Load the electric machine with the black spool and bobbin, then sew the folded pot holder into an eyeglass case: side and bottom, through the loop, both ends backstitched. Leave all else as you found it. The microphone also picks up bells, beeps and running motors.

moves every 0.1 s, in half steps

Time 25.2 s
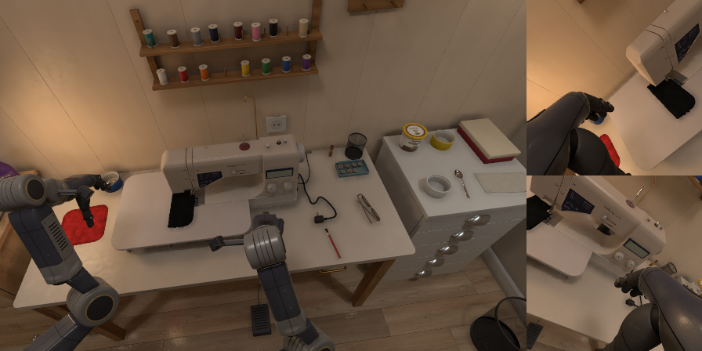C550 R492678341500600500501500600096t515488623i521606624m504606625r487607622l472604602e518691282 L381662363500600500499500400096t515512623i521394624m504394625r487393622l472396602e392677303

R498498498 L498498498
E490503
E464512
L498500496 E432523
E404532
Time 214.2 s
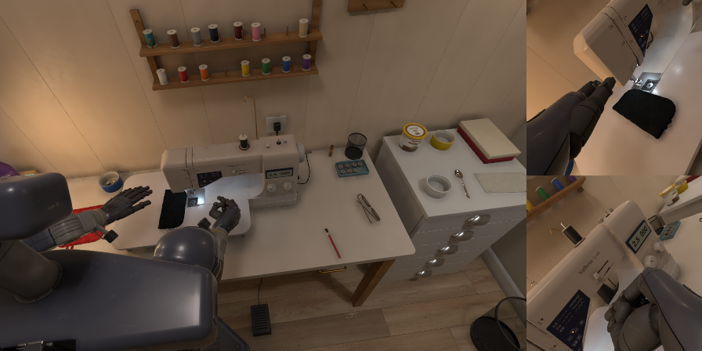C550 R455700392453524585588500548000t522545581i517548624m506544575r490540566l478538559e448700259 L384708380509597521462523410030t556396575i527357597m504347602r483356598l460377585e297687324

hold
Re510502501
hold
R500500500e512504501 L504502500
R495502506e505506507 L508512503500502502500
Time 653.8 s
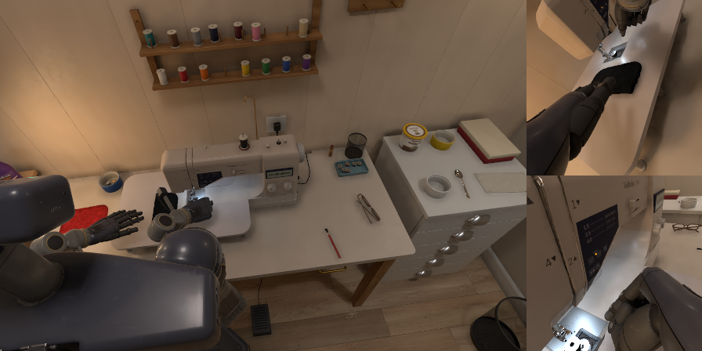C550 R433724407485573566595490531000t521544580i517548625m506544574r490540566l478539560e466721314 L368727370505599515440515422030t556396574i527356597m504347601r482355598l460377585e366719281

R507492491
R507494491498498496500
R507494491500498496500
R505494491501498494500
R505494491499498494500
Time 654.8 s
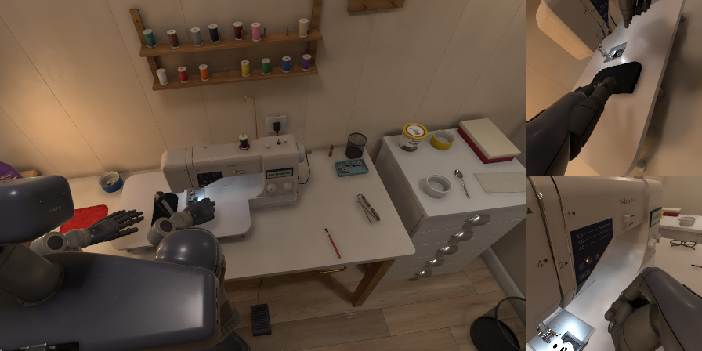C550 R437721402491576565591481536000t521544580i517548625m506544574r490540566l478539560e462721305 L368727370505599515440515422030t556396574i527356597m504347601r482355598l460377585e366719281

R505492491499496492500
R503492492499494490500
R503492492499496490500
R503492490499496490500
R503492490499496488500e488498481
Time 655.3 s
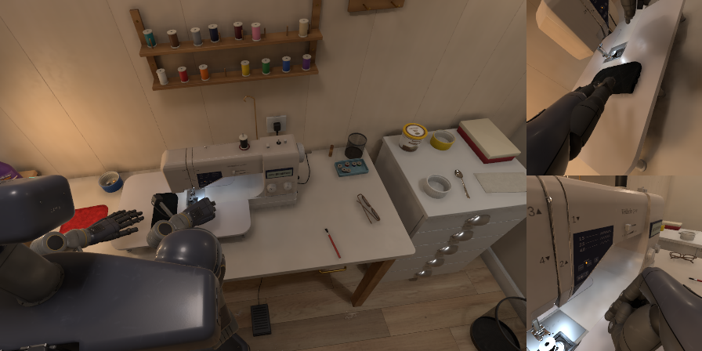C550 R438719400495577564588474539000t521544580i517548625m506544574r490540566l478539560e460721300 L368727370505599515440515422030t556396574i527356597m504347601r482355598l460377585e366719281

R503490492499494488500
R503490492499494488500
R503490492499496488500
R503492492497496488500
R503490492497494488500
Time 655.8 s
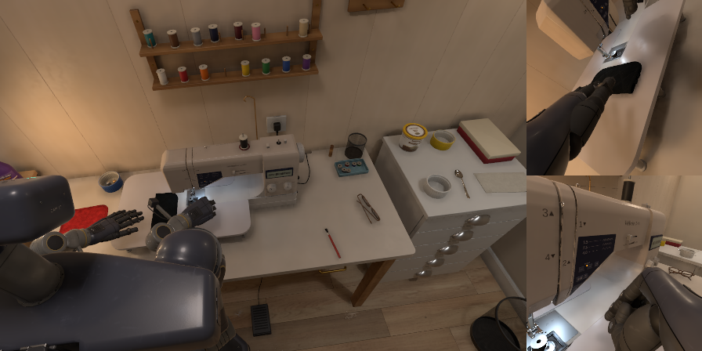C550 R439717399502578562581463545000t521544580i517548625m506544574r490540566l478539560e458721297 L368727370505599515440515422030t556396574i527356597m504347601r482355598l460377585e366719281

R503490492499494488500
R503490492499496488500
R503490492499494488500
R503490492498494486500
R503490492498494486500
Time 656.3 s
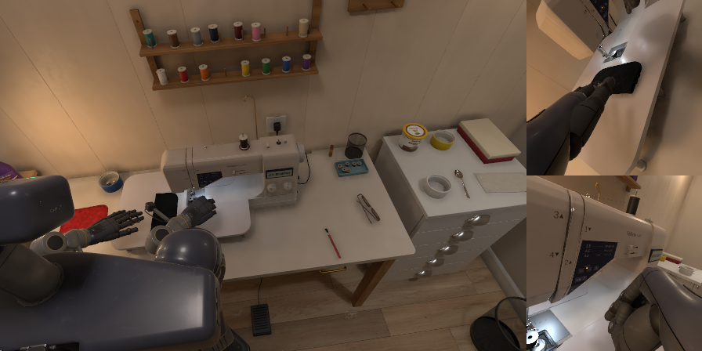C550 R440714397508579561574454550000t521544580i517548625m506544574r490540566l478539560e457720293 L368727370505599515440515422030t556396574i527356597m504347601r482355598l460377585e366719281

R503488492500494486500
R503490492500494486500
R503490492498494484500
R503490492498492484500
R503490492498492484500
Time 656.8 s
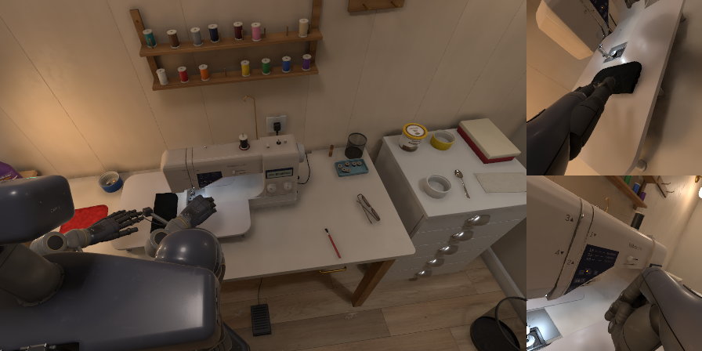C550 R441712395515578561564445554000t521544580i517548625m506544574r490540566l478539560e456719289 L367727370505599515440515422030t556396574i527356597m504347601r482355598l460377585e366719281

R503490494498492482500
R501490494498492480500
R501490492498492480500
R501490492497490475500
R501492492495488469500
